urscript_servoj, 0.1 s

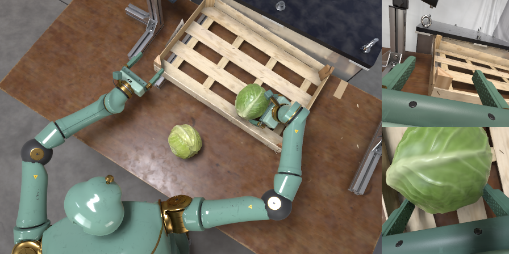R joints 63 115 -37 80 -70 84 -95, 512 -633 827, 47 20 -86, 64 -75 18, 110. L joints 141 -10 -113 65 -6 -22 -41, 755 -252 915, 61 -79 -1, -79 -61 0, 96. Torso joints 6. Camera 192 -272 1912, 28 -7 -96, -23 -97 0
servoj([1.0939, 2.0074, -0.6376, 1.3977, -1.2235, 1.4649, -1.6569]) # right
rq_move(0) # right
servoj([2.4632, -0.1678, -1.9731, 1.1261, -0.1083, -0.3799, -0.7202]) # left
rq_move(32) # left
set_torso([0.006])

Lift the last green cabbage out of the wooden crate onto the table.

servoj([1.0954, 1.9834, -0.6059, 1.4332, -1.2126, 1.4257, -1.5902]) # right
servoj([2.4624, -0.1671, -1.9726, 1.1259, -0.1097, -0.3793, -0.7203]) # left
